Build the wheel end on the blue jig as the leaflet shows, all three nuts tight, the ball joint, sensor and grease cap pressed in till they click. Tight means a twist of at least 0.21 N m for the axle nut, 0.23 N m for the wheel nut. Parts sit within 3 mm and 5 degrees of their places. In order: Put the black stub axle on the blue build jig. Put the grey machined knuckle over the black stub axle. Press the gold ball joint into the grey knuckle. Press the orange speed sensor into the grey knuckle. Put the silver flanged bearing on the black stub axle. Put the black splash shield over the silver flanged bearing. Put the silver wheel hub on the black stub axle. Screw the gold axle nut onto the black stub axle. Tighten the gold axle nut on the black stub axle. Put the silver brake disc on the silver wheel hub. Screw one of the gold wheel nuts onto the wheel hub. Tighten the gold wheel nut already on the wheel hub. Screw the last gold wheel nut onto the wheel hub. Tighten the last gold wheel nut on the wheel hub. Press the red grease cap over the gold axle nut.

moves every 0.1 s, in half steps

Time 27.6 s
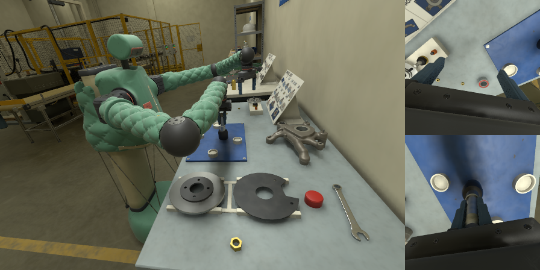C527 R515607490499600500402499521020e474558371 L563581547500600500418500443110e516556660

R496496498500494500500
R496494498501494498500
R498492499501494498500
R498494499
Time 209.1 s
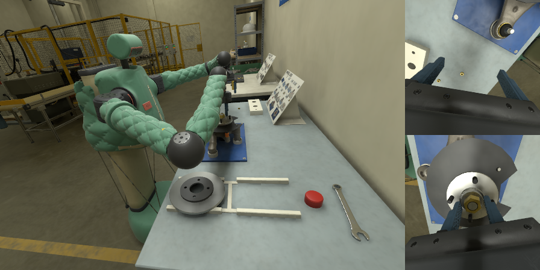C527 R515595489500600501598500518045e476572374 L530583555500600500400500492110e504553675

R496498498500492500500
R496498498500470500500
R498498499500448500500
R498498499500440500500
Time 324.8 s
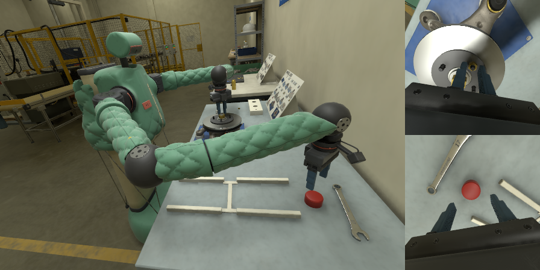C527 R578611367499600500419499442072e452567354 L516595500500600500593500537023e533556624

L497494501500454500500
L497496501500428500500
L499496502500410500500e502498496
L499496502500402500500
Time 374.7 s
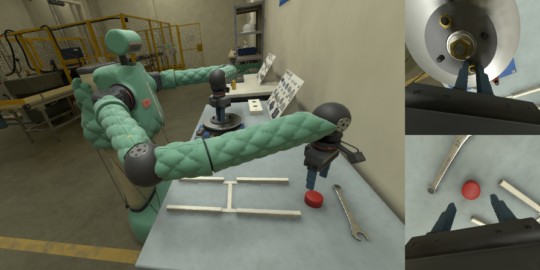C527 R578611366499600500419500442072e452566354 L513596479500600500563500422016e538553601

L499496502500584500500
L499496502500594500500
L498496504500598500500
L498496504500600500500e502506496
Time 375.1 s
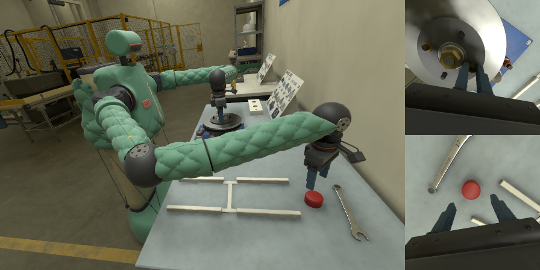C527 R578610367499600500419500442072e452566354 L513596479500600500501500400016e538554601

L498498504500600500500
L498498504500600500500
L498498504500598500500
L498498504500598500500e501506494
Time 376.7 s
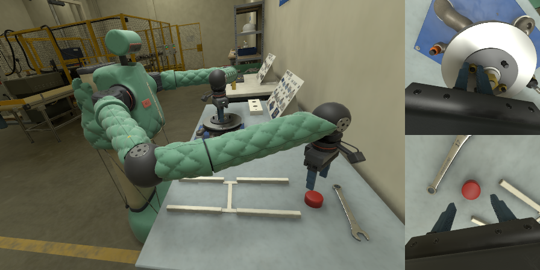C527 R578611367499600500419500442072e452566354 L513597478500600500483500598016e538557601

L499496502500598500500
L499496502500600500500
L499496502500598500500e501504494
L499496502500596500500
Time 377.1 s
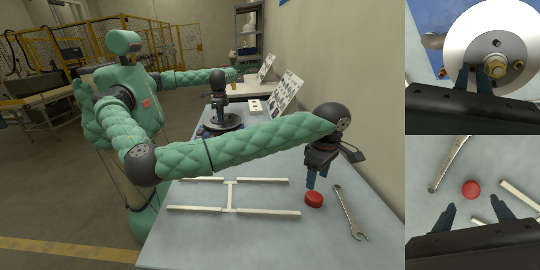C527 R578610367499600500419500442072e452567354 L513597478500600501553500585016e538558601

L499496502500598500500
L499496502500580500500
L499496502500560500500e500502496
L499496502500544500500
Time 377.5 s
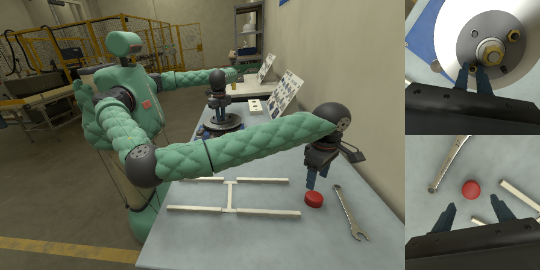C527 R578610367499600500419499442072e452567354 L513597478500600501592500539016e538558600

L499496502498528499500
L499496502498514499500
L499496502500504500500
hold
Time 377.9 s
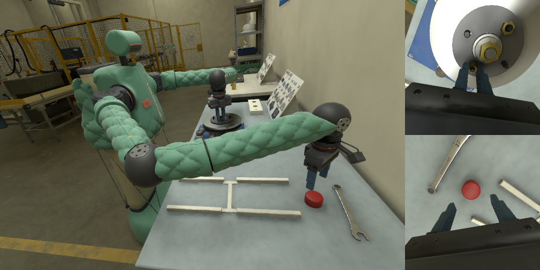C527 R578611367499600500419499442072e452566354 L513597478500600501596500526016e538558600

hold
L499496502498500499507
hold
hold
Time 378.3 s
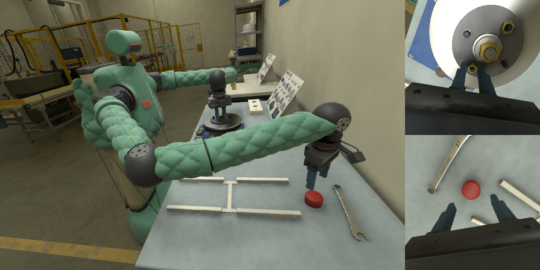C527 R578610367499600500419499442072e452566354 L513597478500600500597500526023e538558601

hold
L498494504
L498486504
L499484502500490500500
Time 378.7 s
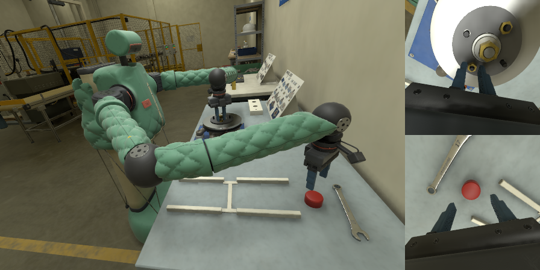C527 R578611367499600500419499442072e452566354 L513595479500600500596500527023e538557601

L497490501500472500500
L497496501500450500500
L496496503500424500500
L496496503500408500500e500496496
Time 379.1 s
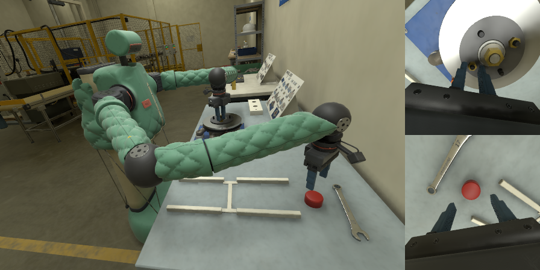C527 R578611367499600500419499442072e452566354 L513595478500600501574500567023e538557600

L499498502500400500500
L499498502500400500500
L498500504500400500500
L498496504501398498500e501498498
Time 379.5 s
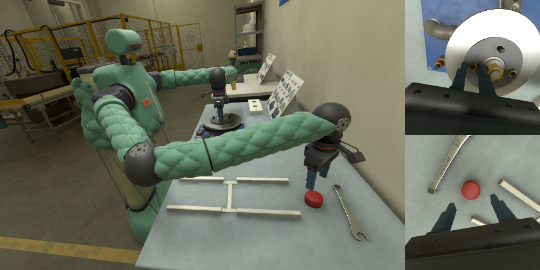C527 R578611367499600500419499442072e452566354 L513595478500600500508500600023e538556601

L496496503501400498500
L497496501500402500500
L497498501500400500500
L498498504500400500500e500498496
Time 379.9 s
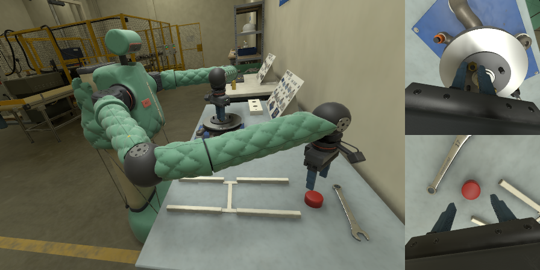C527 R578610367499600500419500442072e452566354 L513595478500600501438499579023e538555600

L498496504498398499500
L499496502498402499500
L497496501500400500500
L497498501500400500500e501498494
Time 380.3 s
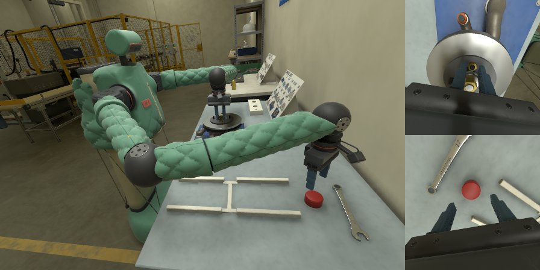C527 R578610367499600500419500442072e452566354 L513595478500600500401500515023e538554601

L497498501500400500500
L499496502500400500500
L498496504500402500500
L498498504500402500500e500498500
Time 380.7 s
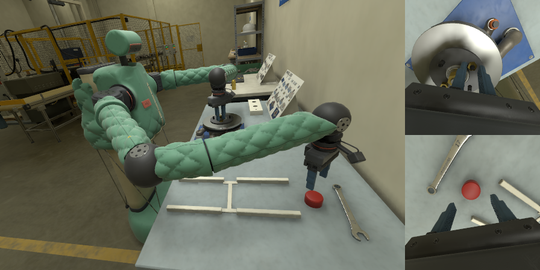C527 R578610367499600500419500442072e452566354 L513595479500600500417500444023e538553601

L497498501500400500500
L499498502501400498500
L499496502501402498500
L498496504498400499500
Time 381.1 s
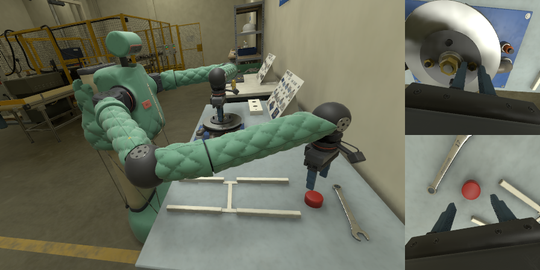C527 R578610366499600500419500442072e452567354 L513595479500600501477501403023e538551601

L499496502498400499500
L499496502498398499500e501496498
L497498501500400500500
L496498503500410500500
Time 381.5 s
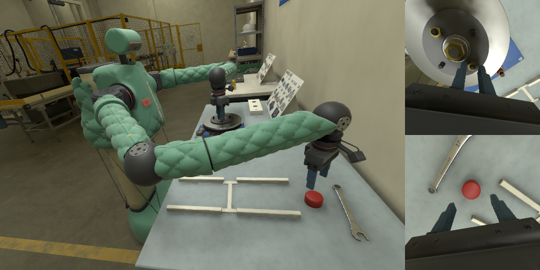C527 R578610367499600500419499442072e452565354 L513595479500600501550501413023e538549601

L496500503500430500500
L499500502498456499500
L498508504
L496512503500496500500e499508497
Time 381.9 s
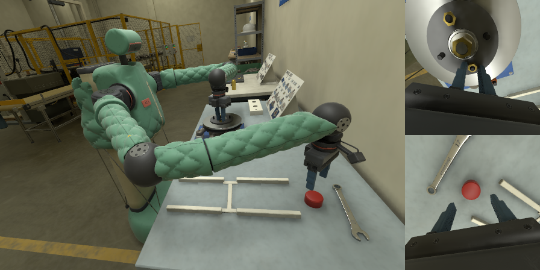C527 R578610367499600500419499442072e452566354 L513596479500600500571500430023e538550602

hold
L499498502
hold
hold
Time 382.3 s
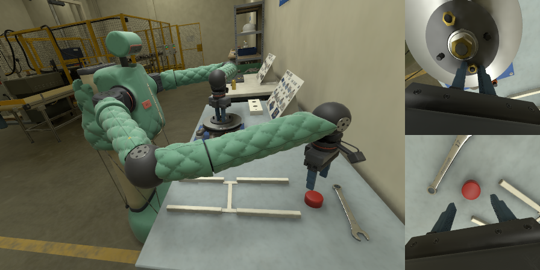C527 R578610367499600500419500442072e452567354 L513597479500600501571500430023e537549602

hold
L497498501500500500497
hold
hold
L498496504500500500497
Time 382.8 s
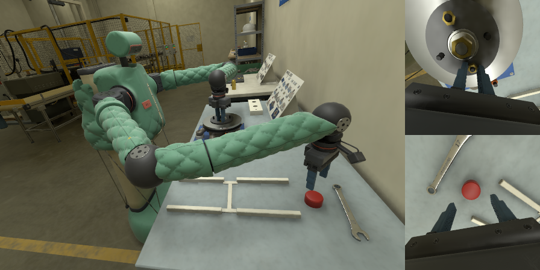C527 R578611366499600500419500442072e452567354 L513597479500600501571500430020e538549601

hold
L498496504500500500497
hold
hold
L496498503498502499500
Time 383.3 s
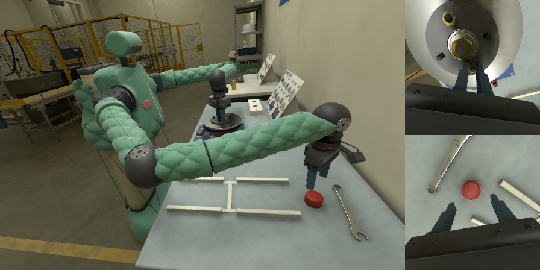C527 R578611366499600500419499442072e452567354 L513597479500600501571500430017e538549601

L496498503500514500497
L496498503500530500500
L497496501500558500500
L499496502500584500500
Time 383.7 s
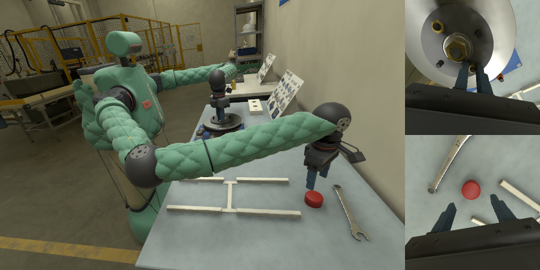C527 R578610367499600500419499442072e452567354 L513597479501600500545500411016e538550601

L499496502500598500500
L499496502500600500500e501512494
L499496502500600500500
L499496502500598500500
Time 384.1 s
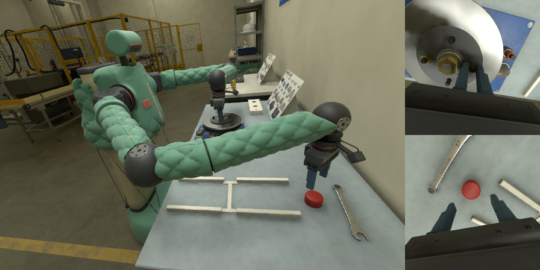C527 R578610367499600500419500442072e452566354 L513597479501600500473500404016e538552601

L499496502502600501500
Re517506510 L499496502500598500500e500508496
L499496502500596500500
L499496502500598500500
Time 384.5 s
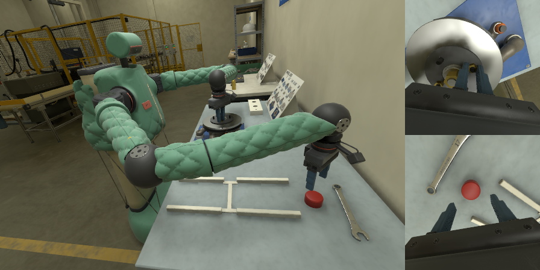C527 R578611367499600500419499442072e452567354 L513597479500600501415500447016e538553601

L499496502500600500500
L499496502500598500500e501508494
Re516510512 L499496502500598500500
L497496501500600500500
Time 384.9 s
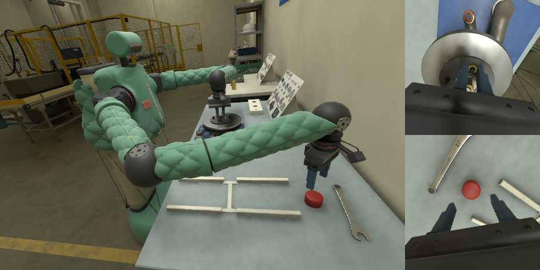C527 R578610367499600500419500442072e452566354 L514597478500600501402500519016e538554601

L497496501500596500500e502510496
L497496501499596502500
L497496501499598502500
L499496502500598500500
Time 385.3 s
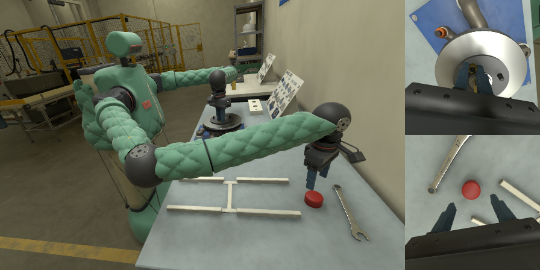C527 R578610367499600500419500442072e452567354 L513597478500600501440499580016e538555601

L499496502498600499500e500508500
Re516508512 L499496502499596502500
L499496502500598500500
L499496502500600500500e501510494
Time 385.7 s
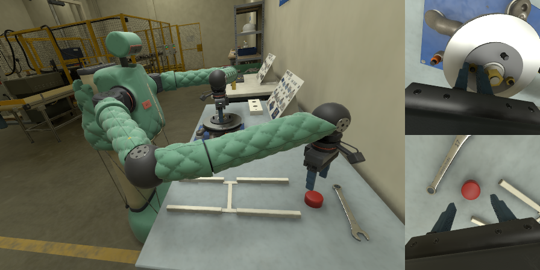C527 R578611366499600500419499442072e452567354 L513597478500600501510499599016e538557601

L499496502500598500500
L499496502500598500500
L498496504500598500500e500508500
L496496503500596500500
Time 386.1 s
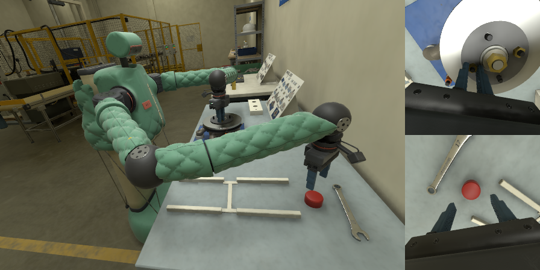C527 R578610366499600500419500442072e452567354 L513597478500600501574499567016e538557600

L496496503500580500500
L496496503499560502500
L498498504499540502500
L498498504500528500500
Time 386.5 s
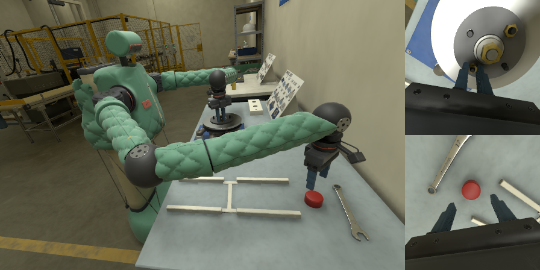C527 R578611367499600500419500442072e452567354 L513597478500600501595500531016e538558601

L498498504500516500500
hold
hold
L498498504500498500507
hold
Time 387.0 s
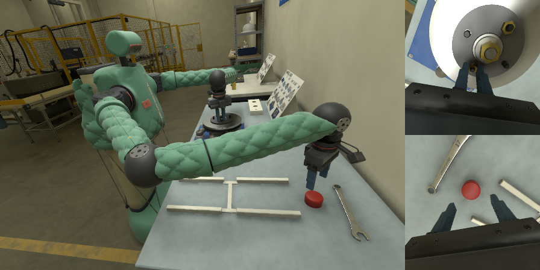C527 R578611366499600500419500442072e452567354 L513597478500600500596500527016e538558601

hold
hold
hold
L497488501
L497480501500498500500
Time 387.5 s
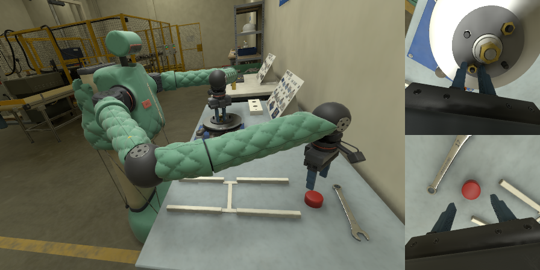C527 R578611367499600500419499442072e452567354 L513597479500600501596500527023e538558601

L497482501500484500500e501490494
L497490501500462500500
L499496502500434500500
L499498502500414500500
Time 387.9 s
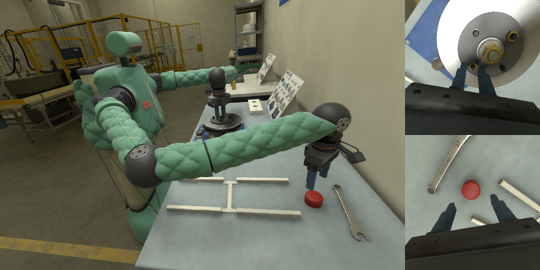C527 R578610366499600500419500442072e452567354 L513594478500600501585500553023e538556600

L498498504499404497500
L498496504499398497500e501498498
L498496504500400500500
L499496502500402500500
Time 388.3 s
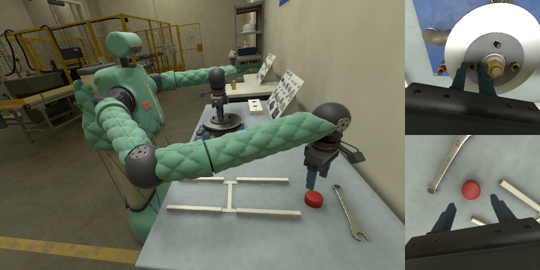C527 R578611367499600500419499442072e452567354 L513595478500600501528499596023e538555601

L499498502500400500500e501498498
L498498504500400500500
L498498504498400499500
L497498501498400499500
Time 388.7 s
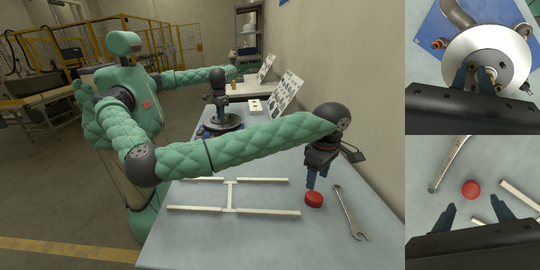C527 R578611367499600500419500442072e452567354 L513595478500600500454500589023e538554601

Re514506511 L497496501500400500500e501498494
L497496501500400500500
L499496502500398500500
L498498504500402500500e500498496
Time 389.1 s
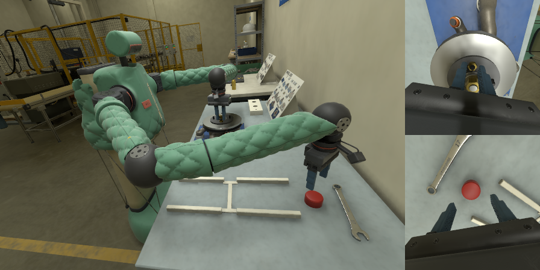C527 R578611366499600500419500442072e452567354 L514595478500600500406500534023e538552601

L498498504500400500500
L496498503500398500500
L496496503500400500500
L498496504500400500500e499492497
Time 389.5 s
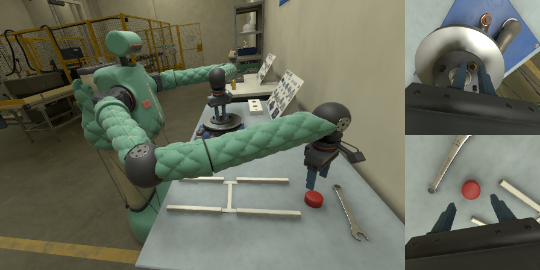C527 R578610367499600500419499442072e452567354 L513595479500600500408500461023e538551601

L499496502500400500500
L499496502498398499500
L497494501498400499500
L496498503500400500500
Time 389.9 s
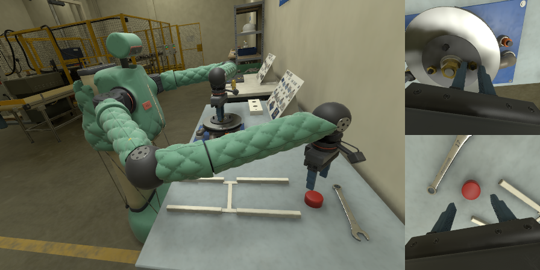C527 R578610366499600500419499442072e452568354 L513594479500600500460500408023e537548602

L496498503500400500500
L499498502500400500500e501494498
L499496502500402500500
L499496502500402500500
